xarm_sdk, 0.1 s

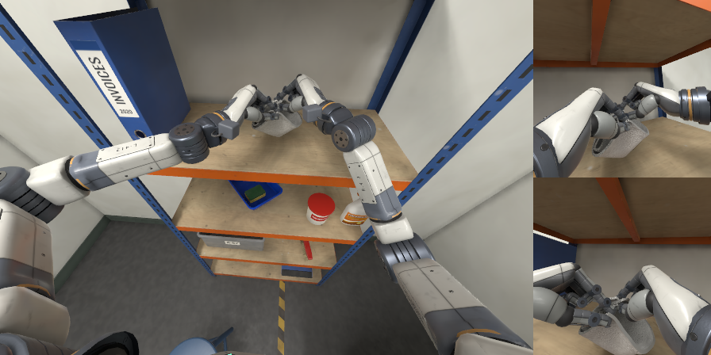R 589 15 1454, 50 71 -50, 70 0 71, 0, tips 7 36 123, 17 50 125, 7 45 63, -10 43 56, -22 41 51. L 541 22 1446, 49 -72 -49, -71 1 -71, 0, tips 15 -39 126, 18 -52 126, 6 -45 63, -10 -43 56, -22 -42 51. Camera 119 7 1666, 67 6 -74, 8 -100 0
right.set_servo_cartesian([588.6, 14.5, 1454.0, 125.0, -30.0, 125.5])
right.set_gripper_position(0)
right.move_thumb(6.8, 36.4, 123.4)
right.move_index(17.1, 50.1, 125.3)
right.move_middle(6.6, 44.8, 62.7)
right.move_ring(-10.0, 43.1, 55.9)
right.move_little(-21.6, 41.5, 50.6)
left.set_servo_cartesian([541.3, 22.1, 1445.6, -124.8, -30.5, -126.6])
left.set_gripper_position(0)
left.move_thumb(14.8, -38.5, 125.6)
left.move_index(17.6, -52.4, 125.9)
left.move_middle(6.5, -44.9, 62.8)
left.move_ring(-10.0, -42.8, 55.9)
left.move_little(-21.8, -42.2, 51.0)

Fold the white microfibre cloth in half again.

right.set_servo_cartesian([586.6, 14.3, 1460.0, 125.0, -29.9, 125.5])
right.set_gripper_position(5)
right.move_thumb(16.1, 50.8, 118.9)
right.move_index(19.0, 36.0, 119.4)
right.move_middle(6.6, 44.9, 62.7)
right.move_ring(-10.1, 43.4, 55.6)
right.move_little(-20.9, 40.6, 51.4)
left.set_servo_cartesian([540.3, 22.0, 1443.6, -124.7, -30.4, -126.6])
left.move_thumb(16.8, -57.7, 118.7)
left.move_index(20.2, -34.9, 119.5)
left.move_middle(6.5, -44.7, 63.1)
left.move_ring(-10.1, -43.1, 55.8)
left.move_little(-21.4, -41.9, 51.2)
